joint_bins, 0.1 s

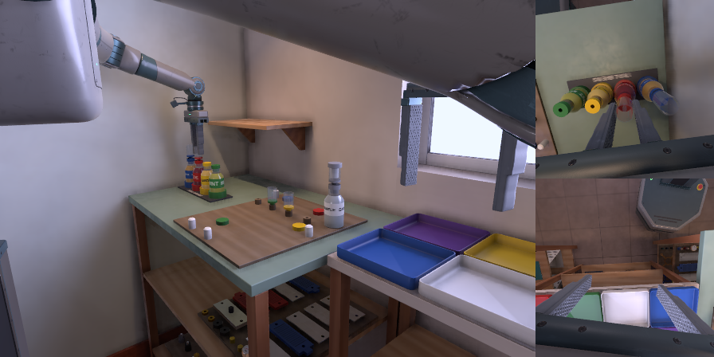R joints 54 51 -47 114 -105 111 -128, 541 -324 252, 0 0 -100, 0 100 0, 128. L joints 93 82 -115 71 98 -70 0, 465 763 171, 0 0 -100, -22 98 0, 32. Torso joints 838. Base. Camera 133 -619 374, 41 88 -23, 90 -43 -3

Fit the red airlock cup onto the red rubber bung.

128 128 128 128 128 128 128 255 128 128 128 128 128 128 128 54 128 128 128 128
